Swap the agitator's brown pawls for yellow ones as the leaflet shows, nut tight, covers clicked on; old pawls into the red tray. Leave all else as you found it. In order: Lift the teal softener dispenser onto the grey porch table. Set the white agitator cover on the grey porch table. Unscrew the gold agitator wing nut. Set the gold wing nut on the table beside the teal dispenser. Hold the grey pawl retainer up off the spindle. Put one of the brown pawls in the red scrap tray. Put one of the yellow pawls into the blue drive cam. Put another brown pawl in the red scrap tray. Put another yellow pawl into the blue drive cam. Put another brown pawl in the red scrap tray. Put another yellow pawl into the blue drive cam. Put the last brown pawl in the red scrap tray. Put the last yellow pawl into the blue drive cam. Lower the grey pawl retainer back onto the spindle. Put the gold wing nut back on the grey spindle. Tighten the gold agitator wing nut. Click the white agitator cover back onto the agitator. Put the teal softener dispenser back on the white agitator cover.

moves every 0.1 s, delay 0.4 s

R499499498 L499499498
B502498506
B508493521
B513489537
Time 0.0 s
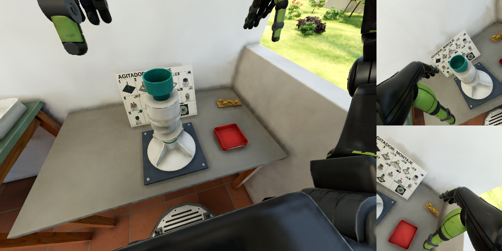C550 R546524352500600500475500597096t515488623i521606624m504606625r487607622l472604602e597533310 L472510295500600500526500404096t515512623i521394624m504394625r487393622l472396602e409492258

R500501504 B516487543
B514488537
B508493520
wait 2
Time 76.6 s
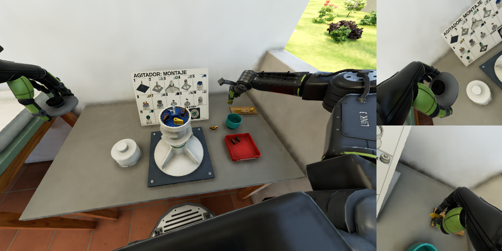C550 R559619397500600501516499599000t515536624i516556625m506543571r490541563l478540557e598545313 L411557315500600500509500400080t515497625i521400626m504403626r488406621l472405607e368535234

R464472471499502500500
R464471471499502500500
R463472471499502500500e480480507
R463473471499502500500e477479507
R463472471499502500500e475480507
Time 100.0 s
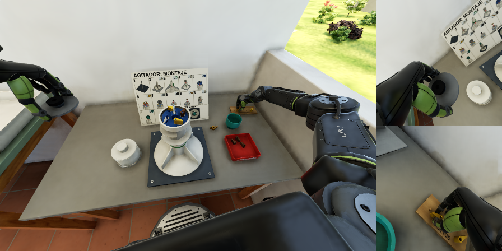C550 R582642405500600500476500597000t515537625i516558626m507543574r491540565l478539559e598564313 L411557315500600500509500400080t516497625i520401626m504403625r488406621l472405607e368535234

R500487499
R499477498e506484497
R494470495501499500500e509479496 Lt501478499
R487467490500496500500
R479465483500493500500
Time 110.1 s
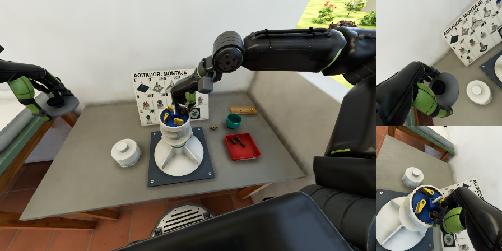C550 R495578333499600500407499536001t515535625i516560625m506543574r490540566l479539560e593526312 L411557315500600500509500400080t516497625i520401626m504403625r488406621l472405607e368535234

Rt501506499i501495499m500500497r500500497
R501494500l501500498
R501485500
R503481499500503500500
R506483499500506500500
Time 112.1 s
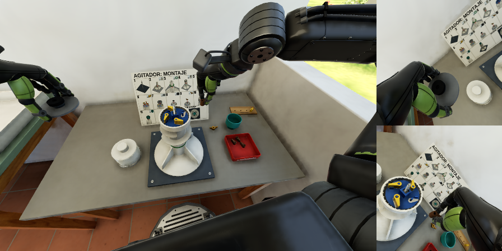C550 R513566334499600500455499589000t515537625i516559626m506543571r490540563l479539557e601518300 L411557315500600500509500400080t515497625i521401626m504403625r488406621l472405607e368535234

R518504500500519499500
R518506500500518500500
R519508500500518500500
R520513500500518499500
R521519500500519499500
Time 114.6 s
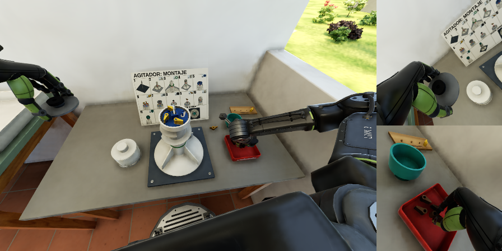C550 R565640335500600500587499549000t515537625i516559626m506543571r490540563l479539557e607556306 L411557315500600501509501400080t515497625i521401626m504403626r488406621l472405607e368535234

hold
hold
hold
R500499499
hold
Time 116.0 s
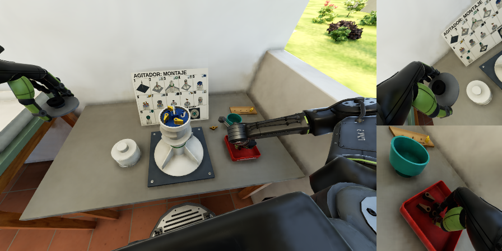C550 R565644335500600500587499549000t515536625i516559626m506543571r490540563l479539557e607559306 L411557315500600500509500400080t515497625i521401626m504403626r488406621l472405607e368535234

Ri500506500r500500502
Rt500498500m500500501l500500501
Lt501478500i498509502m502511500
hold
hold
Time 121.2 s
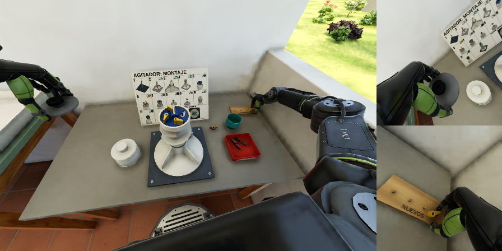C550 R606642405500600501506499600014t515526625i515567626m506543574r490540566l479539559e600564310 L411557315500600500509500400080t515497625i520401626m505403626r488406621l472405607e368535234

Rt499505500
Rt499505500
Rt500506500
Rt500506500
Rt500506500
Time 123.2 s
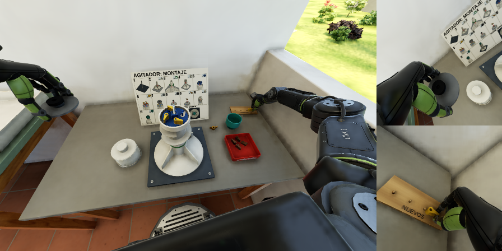C550 R605642405500600501506499600000t515541624i516560625m507544571r491540563l478539557e600564310 L411557315500600500509500400080t515497625i521401626m504403626r488406621l472405607e368535234

Rl500500501
Rt500499500
R498498499m500500501
R496498500500499500500r500500501
R494498501500498500500
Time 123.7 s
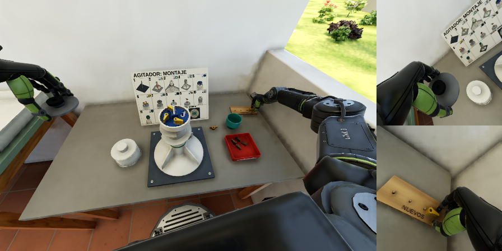C550 R605642405500600501506499600009t515530624i515565625m507544573r491540565l479539559e600564310 L411557315500600500509500400080t515497625i521401626m504403626r488406621l472405607e368535234

R493499501 Lt501479499i498509502m501511500
R495499500500499500500
hold
hold
hold
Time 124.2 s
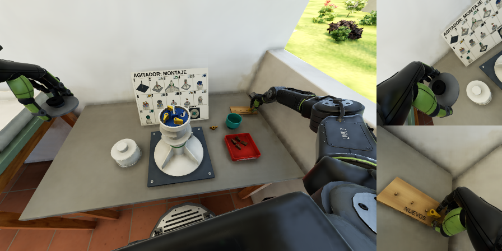C550 R604642405500600500505500600009t515529624i515564625m507544574r491540566l479539560e600564311 L411557315500600500509500400080t515497625i521401626m504403626r488406621l472405607e368535234

Rt500504500i500495500
hold
Rt500504500i500494500
Rt500504500i501494500
Rt500504500i501494500
Rt500504500i501494500
Rt500501500i500497499
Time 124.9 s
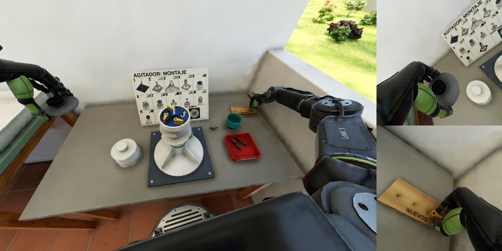C550 R603642405500600500504500600005t515532624i515561626m507544574r491540566l479539560e600565311 L411557315500600500509500400080t516497625i520401626m504403626r488406621l472405607e368535234

Rt500502499i500496498m500500498r500501498l500500499 Lt499479499
R500498499m500500497l500500498
R500489499t501503499i501498499r500500497
R499479499i500498499m500500498l501500498
R493472494500497500500e511479493
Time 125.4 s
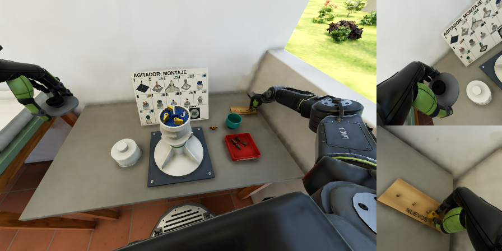C550 R603642405500600500504500600000t515535625i516556626m507544574r491540566l479539560e600565311 L411557315500600500509500400080t516497625i520401626m504403626r488406621l472405607e368535234

R484470489500494500500
R472470482500491500500
R463471476500489500500
R460471473500488500500
R460472472500487500500
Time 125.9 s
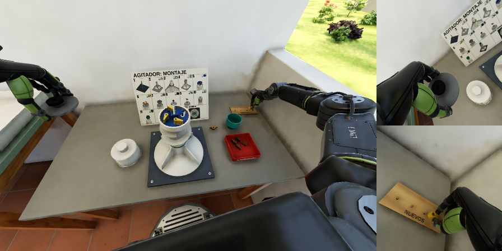C550 R602635404500600500502500600000t515534624i516556625m507544571r491540563l479539557e603559309 L411557315500600500509500400080t515497624i520401626m504403626r488406621l472405607e368535234

R460472473499486501500
R459473474499486501500
R459473474499486500500e505492492
R460473472500486500500e503491495
R460473471500487501500
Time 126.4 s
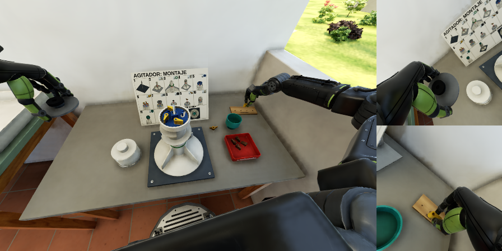C550 R583620392501600502481499598000t515535624i516556625m507544571r491540563l479539557e613550299 L411557315500600500509500400080t515497624i520401626m504403626r488406621l472405607e368535234

R460473471499487501500
R460472472499486500500
R461471473499486500500
R460470472499487500500
R460471472500487500500e493487507
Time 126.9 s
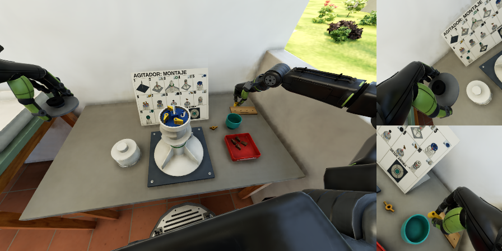C550 R561605378500600502457499590000t515535624i516556625m507544571r491540563l479539557e616547294 L411557315500600500509500400080t515497624i520401626m504403626r488406621l472405607e368535234

R459472471500486501500
R459473471499487501500
R460473472499487500500
R462473474500487500500
R462472473500487500500e483482513
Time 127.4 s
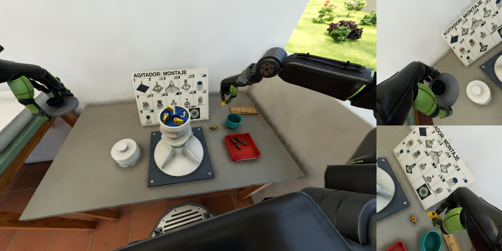C550 R539590363500600501435499576000t515535624i516556625m507544571r491540563l479539557e614542296 L411557315500600500509500400080t515497624i520401626m504403626r488406621l472405607e368535234

R462472472500486501500e479479513
R462472472499486501500
R462473474499487500500
R463476476500488500500
R469483479500490501500
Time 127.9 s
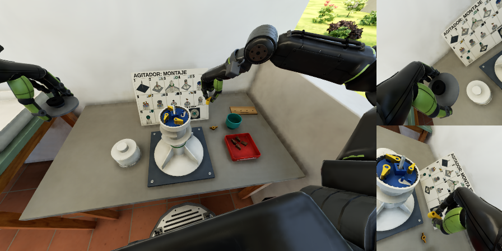C550 R517575348500600501418499558000t515535624i516556625m507544571r491540563l479539557e606534303 L411557315500600500509500400080t515497624i520401626m504403626r488406621l472405607e368535234

R482500486500494501500
R494517494e497502503
R500522499500499500500
R502519500
R501511499
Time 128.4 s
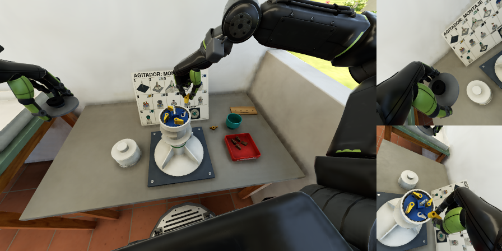C550 R496562334500600500407499537000t515535624i516556625m507544571r491540563l479539557e593525311 L411557315500600500509500400080t515497624i520401626m504403626r488406621l472405607e369535234

hold
hold
R501499499
hold
hold
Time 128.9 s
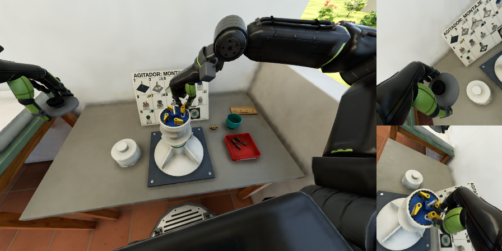C550 R494572333500600500406500534000t515535624i516556625m507544571r491540563l479539557e592527312 L411557315500600500509500400080t515497624i520401626m504403626r488406621l472405607e368535234

R502499500
hold
hold
R501500499
hold
hold
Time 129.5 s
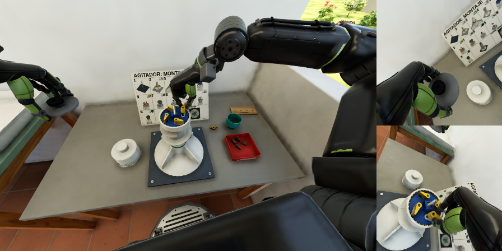C550 R495572333500600500406500534000t515535624i516556625m507544571r491540563l479539557e593527312 L411557315500600500509500400080t515497624i520401626m504403626r488406621l472405607e368535234

R501499500500501500500t500507498i501494499m500500499r499501499l500501499
R500500501500502500500t501511496i502490497m500500497r499501498l500501498
R499501501t501512496i502489496r500500497l500500498
R500503500500501501500i502488496m500500497r500500497l500500498
R501504499m500500497l500501498
R501505499m500500497r500501497l501501498
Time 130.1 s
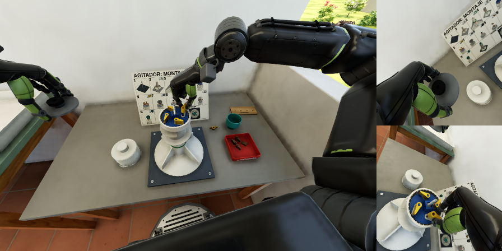C550 R495572333500600500406500535000t515535624i516556625m507544571r490540563l479539557e593527312 L411557315500600500509500400080t515497624i520401626m504403626r488406621l472405607e368535234

R501505499m500500497l500501498
R501504500
R501504500m500501498r500501498l500501498
R501504500
R501504499
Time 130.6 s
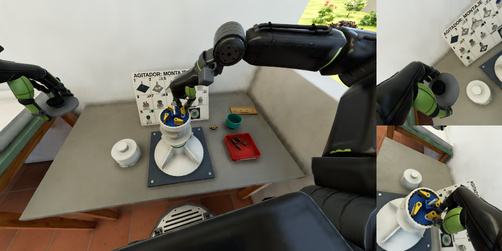C550 R494574333499600500407499536000t515536624i516555626m507544566r490541559l479541553e593528313 L411557315500600500509500400080t515497624i520401626m504403626r488406621l472405607e368535234

R500504499
R500503499
R501501499
Rr499501500
hold
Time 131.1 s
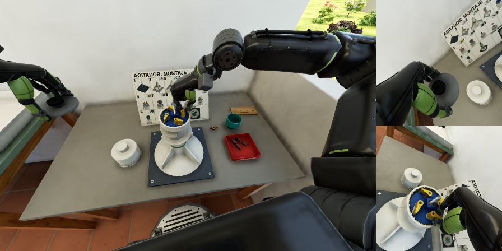C550 R494577334499600500407499536000t515536624i516555626m507545563r490542556l478542551e593529313 L411557315500600500509500400080t515497624i520401626m504403626r488406621l472405607e368535234

hold
Rt501506498i501494498 L511499501
Rt499500500i500499500r501500500 L522500503
Rt500498500i500502500 L532500505
R501498500t500496500i499504500 L539500506
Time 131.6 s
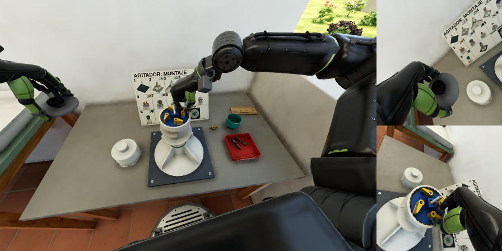C550 R494578334499600500407499536000t515536624i517555626m507545563r490543556l478542551e593530313 L411557315500600500509500400080t515497624i520401626m504403626r488406621l472405607e368535234

R502489500t501492500i499512499m500500502r500499502l500499501 L545501506
R504478501t500492500i498512499m500501504r499500504l500498505 L548501507e518481533
R514473510t500497500i499507499m500500505r499499504l500499504 L550501507e523479535
R526476519500499500500i500501500m500497506r500498507l501498504 L550501506
R535495526m500497505l501499504e519509489 L549502507
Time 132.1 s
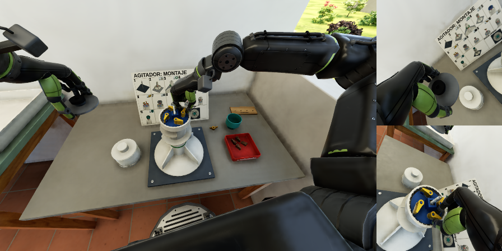C550 R494577334499600500407499536003t515533624i516557626m507545563r491543556l478542551e593530313 L426558318500600500509500400080t515497624i520401626m504403626r488406621l472405607e371531243

R537516528500499500500m499499504r500499505l501499504 L548501508
R531532524500498500500m499501503l500500503 L548501508
R523541518m500500502 L548502507
R519544516m500500502 L548503506e539487528
R518545515501499500500 L547503505e541488525
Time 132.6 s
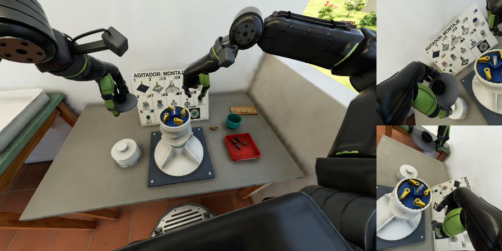C550 R506570343499600500406499535011t515528624i516566625m507542571r490540564l479539557e598530309 L453559323500600500509500400080t515497624i520401626m504403626r488406621l472405607e384521262

R518546514m500501501 L543503504t501478500e538492521
R519546514500499500500 L536504504
R519547514 L521507502
R518548513e500516501 L507511500
R518547513501499499500e499515502 L500508499
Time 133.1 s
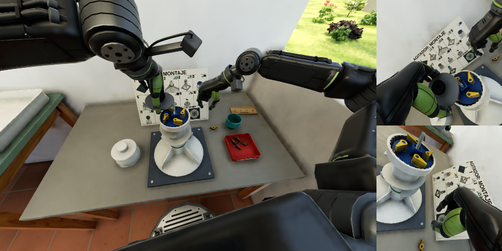C550 R519594354499600500406499533011t515528624i516566625m506543574r490540566l479539559e605542306 L480561327500600500509500400080t515497624i520401626m504403626r488406621l472405607e405515279

R518546514e497517503
R517543513500499500500
R515538512
R509529508
R504519503501500500500
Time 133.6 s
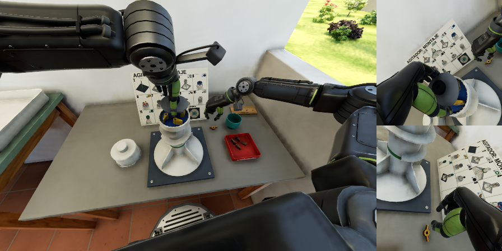C550 R529620362499600500405499531011t515528624i516565625m506544574r490540566l479539559e606551306 L488565328500600500509500400080t515497625i520401626m504403626r488406621l472405607e414515284

R501509500
hold
hold
hold
hold
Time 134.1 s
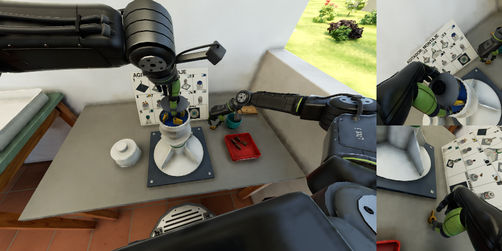C550 R535637367499600499405499531011t515528624i516565625m506544574r490540566l479539559e603560308 L488565328500600500509500400080t515497625i520401626m504403626r488406621l472405607e414515284

hold
R499498499 L498499499
R498497499 L497500498
hold
L499499499
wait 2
L498499499501500498500
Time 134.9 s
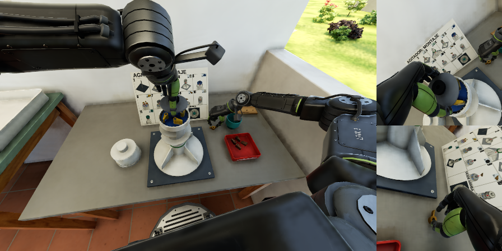C550 R535637367499600500405499531011t515528624i516565625m506544574r490540566l479539559e603560308 L487565328500600500509500400080t515497625i520401626m504403626r488406621l472405607e413515284

L497498499501500496500
R499499498 L497498498501500496500
L497499498501500496500
hold
L499499499501500499500
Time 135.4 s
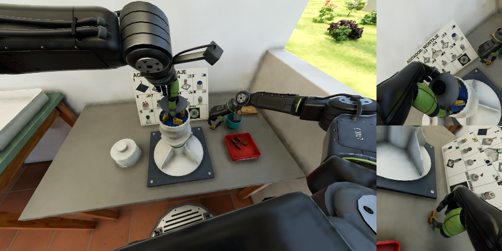C550 R535637367499600500405499531011t515528624i516565625m506544574r490540566l479539559e603560308 L487565328502600501509501400080t515497625i520401626m504403626r488406621l472405607e412515284

hold
hold
hold
hold
L499500498
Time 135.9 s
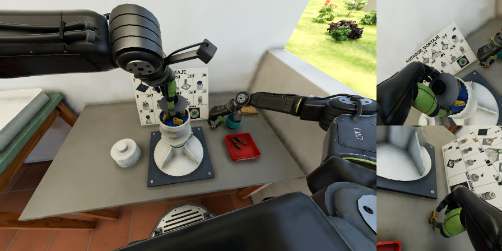C550 R535637367499600500405499531011t515528624i516565625m506544574r490540566l479539559e603560308 L486565328507600503509502400080t515497625i520401626m504403626r488406621l472405607e410517283

L499502498
L499503499
L499504499
L499504499
L499504498
L499504498
L499504499
L498504499
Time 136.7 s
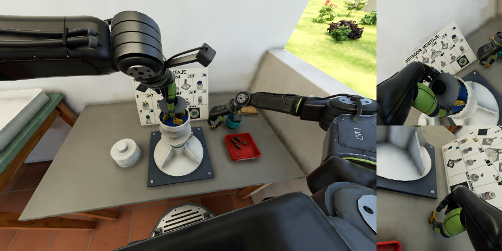C550 R535637367499600500405499531011t515528624i516565625m506544574r490540566l479539559e603560308 L486567328507600503509502400080t515497625i520401626m504403626r488406621l472405607e409518284

L499504499
L499504499
L499504498
L499504498t499479499i500509502
L499504499
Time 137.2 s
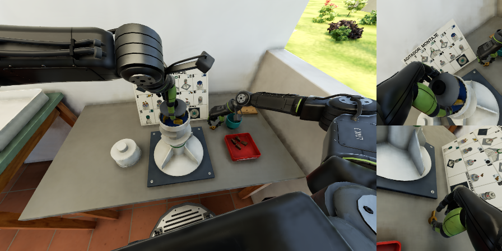C550 R535637367499600500405499531011t515528624i516565625m506544574r490540566l479539559e603560308 L486570328507600503509502400080t515497625i520401626m504403626r488406621l472405607e409519284

L499504499
L499504498
L499505498e501499501
L499505499
L499504499
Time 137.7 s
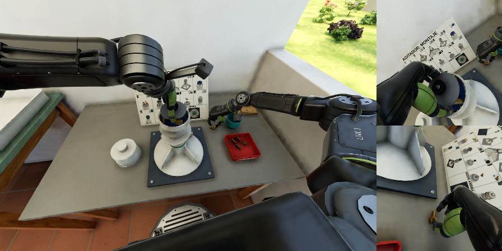C550 R535637367499600500405499531011t515528624i516565625m506544574r490540566l479539559e603560308 L486572328507600503509502400080t515497625i521401626m504403626r488406621l472405607e409520285

hold
hold
Rt500499501i499502501m500500501
Rt500491502i500512502m499501511r500499505l501500501
Rt500477502i501524502m498509532r499501524l501498514
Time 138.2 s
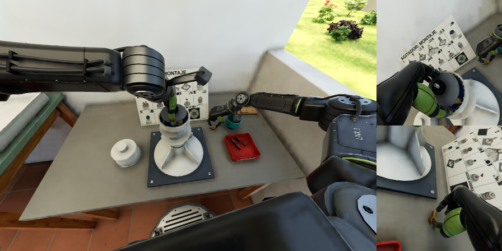C550 R535638367499600500405499531011t515528624i516565625m506544574r490540566l479539559e603561308 L486576328507600503509502400080t515497625i521401626m504403626r488406621l472405607e409521285

Rt500466499i504533499m497538547r497526550l499510538
Rt500470497m498559538r497558549l494541547 Lt501479499
Rt500480496i505516496m500553518r499559530l492562529
Rt500491498i503507498m501527503r500543506l494552507
Rm500510499r500518498l499526495
Rr500508498l500509496
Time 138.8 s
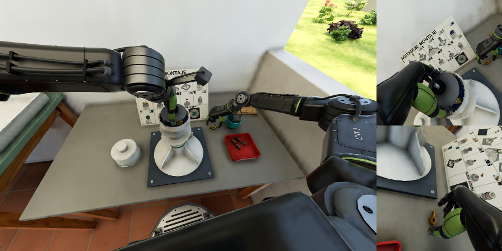C550 R535638367499600500405499531048t515508626i516589628m505553607r489541593l480537576e603561308 L486576328507600503509502400080t515497625i521401626m504403626r488406621l472405607e409521285

Rl500506497
Rm500501500
Rr500501500 L499499499500500500500
hold
hold
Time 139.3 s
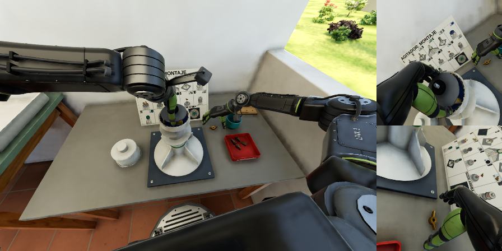C550 R535638367499600500405499531096t515488623i521605624m504605625r487605622l472600604e603561309 L486576328507600503509503400080t515497624i521401626m504403626r488406621l472405607e409521285

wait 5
R499499500500504500500t500503501i500497501m500496500r500496500l500497502 L499500499t501482500i498508501m501509500
R499499500500509500500t500512501i500488501m500488500r500487500l501491505 L499501498t500492500i499503500m500504500
R499499500500513500500m500488500r500487500 L499501498499500500500t500501500i500499500m500499500r500499500
R499499500500516500500t500513500i500488500m500488500r500488500l501491504 L499500498t500502500i501498500m500497500r500497500l500498499
R500499500500518499500t500511500i500489500m500488500r500487500l500491503 L499491498t500504500m500495500r500495500l500496498
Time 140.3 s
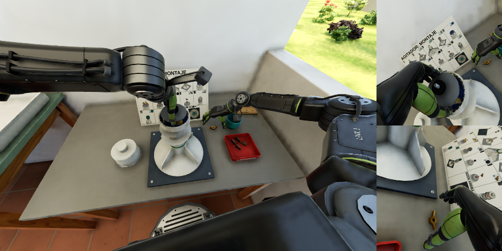C550 R535638367499600500405499531096t515488623i521606624m504606625r488607621l472605602e603561308 L486576328507600503509502400080t515497624i521401626m504403626r488406621l472405607e409521285

R500498500501518499500t500513500i500488500m500488500r500487500l500491502 L499479498t500513499i500497499m500491500r500489500l500492496
R499498499501518500500t500512500i500489500m500488500r500488500l500491501 L493471499i500496499m500493500r500490500
R499499499500518501500t500504500i500500499m501500500r500497500e499492502 L484472498500499500500i500496499m500496500l500495497
R499499500500518500500t501507500i500498500m500499500r500497500l500494500 L468488496500498501500t500502500i500497499l500498499e477497483
R498498500500518500500t500499500m500499500 L456506495500497501500
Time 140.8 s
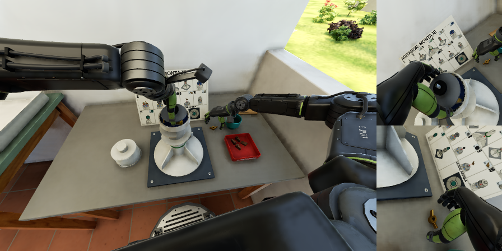C550 R535638367500600500418500557067t515506624i521587626m504588625r488587621l473591608e604557307 L486573328507600502509502400087t516502624i521400626m504399626r488402622l472402606e409521285

R499498500500519500500t500503500i500495500m500496500 L454518495500497501500
R500500500500519500500m500496500 L457527496499497502500
R500499500500518500500t500504500i500499500m500499500 L462532497499497502500
R500499501500518500500t500499500 L465535497500497501500
R499498501500518500500t500499500i500499500m500499500 L464537497500497501500e478521483
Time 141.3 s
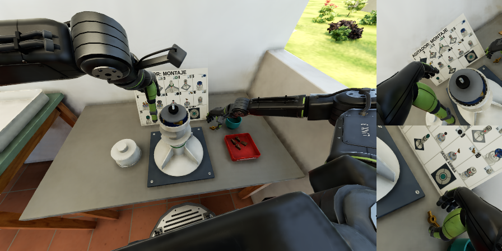C550 R535638368499600500442499581050t515515624i521580625m504581625r488579621l473581609e604555308 L471568327506600503513502401096t515513623i521395624m504394626r488394622l472396602e399519277

R499498500500516500500t500499500i500499500 L463538497499497501500
R499498499500512500500 L464538496500497502500
R499499499500509499500 L465539495500497502500
L465539496500497501500
R500499499501501500500 L465538497500497501500e487519480
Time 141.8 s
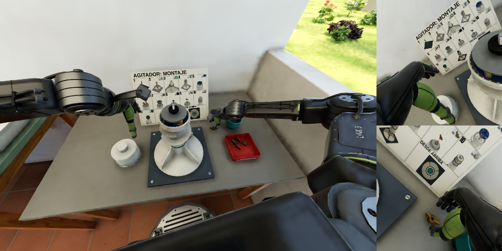C550 R535638369499600500473499596047t515516624i521578625m504578625r488578621l473580609e603559308 L450587325503600501518501402096t515512623i521395624m504394626r488394622l472396602e384531268

L468535497500497501500
L474531497500497501500
L483525497
L491518498500499501500
L497509499
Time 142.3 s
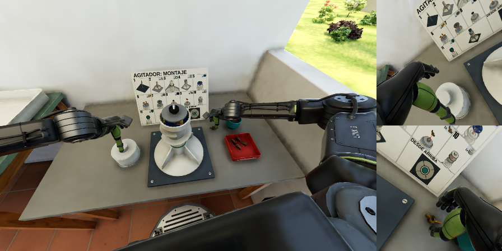C550 R535637369500600501483499599046t515516624i521577625m504578625r488578621l473580609e602560310 L431609324500600501524501403096t515512623i521395624m504394626r488394622l472396602e374544257

hold
hold
L500499499
hold
hold
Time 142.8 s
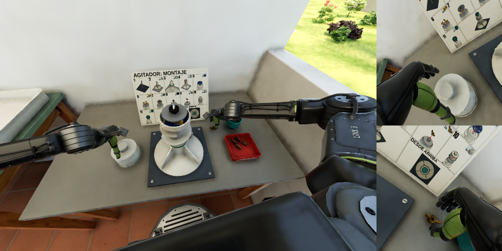C550 R535637369500600501483499599046t515516624i521577625m504578625r488578621l473580609e602560310 L424619323499600501526501403096t515512623i521395624m504394626r488394622l472396602e371550252

hold
hold
R500500499
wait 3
R501506499499500500500 L501507500t500485502i500514501m500512500r500512500l501509504
R501514499 L502515502
R501517499 L501517501i500513500m500511499r500511500l500507504
R500515499 L500514500i500509500m500511500r500511500l500507503
R500509499 L500508499t500493500i500505500m500510500r500505500l500509503
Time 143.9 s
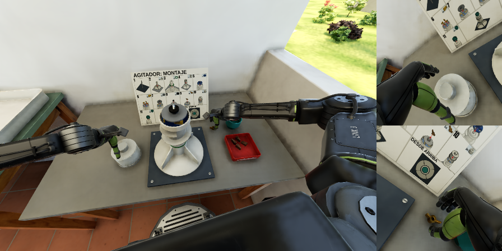C550 R535638369500600501483499599046t515516624i521577625m504578625r488578621l473580609e602560310 L424619323499600501526501403096t515512623i521395624m504394626r488394622l472396602e371550252

Lt499500498i500504500m500505500r500505500
Lt499500498m500503500r500504500
Lt500504499i500502500m500502500
Lt500494501i500506500m500504500r500502500
Lt500496500i500501500m500501500
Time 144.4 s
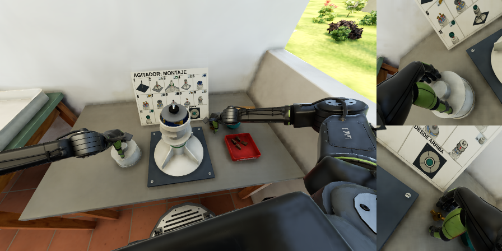C550 R536646368500600500483500599046t515516624i521577625m504578625r488578621l473580609e601564310 L424627324499600500526501403066t516495627i521414626m504412626r488412622l472409608e372554254

Li500499500
L500499500t500499499
hold
hold
L501499499
